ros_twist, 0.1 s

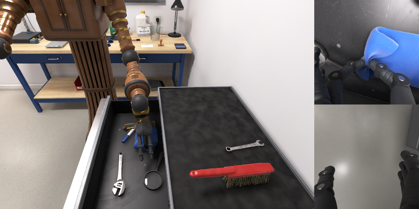R 700 -237 315, 0 0 -100, 0 100 0, 126, tips 0 -75 145, 23 74 147, 0 74 147, -23 74 147. L 633 416 40, 21 11 -97, -98 0 -21, 6, tips 0 14 144, 23 -91 138, 0 -10 145, -23 -92 138. Camera 1132 426 708, -77 6 -63, 6 100 2

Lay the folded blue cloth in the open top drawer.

right_twist: {linear: {x: 0.000, y: 0.000, z: 0.000}, angular: {x: 0.00, y: 0.00, z: 0.00}}
right_gripper: {position: 0.126}
right_thumb: {thumb_x: 0.000, thumb_y: 0.000, thumb_z: 0.000}
right_index: {index_x: 0.000, index_y: 0.000, index_z: 0.000}
right_middle: {middle_x: 0.000, middle_y: 0.000, middle_z: 0.000}
right_ring: {ring_x: 0.000, ring_y: 0.000, ring_z: 0.000}
left_twist: {linear: {x: 0.038, y: -0.002, z: -0.008}, angular: {x: -0.03, y: -0.03, z: 0.04}}
left_gripper: {position: 0.034}
left_thumb: {thumb_x: 0.000, thumb_y: 0.049, thumb_z: -0.001}
left_index: {index_x: 0.000, index_y: -0.021, index_z: -0.017}
left_middle: {middle_x: 0.000, middle_y: -0.047, middle_z: 0.003}
left_ring: {ring_x: 0.000, ring_y: -0.020, ring_z: -0.013}
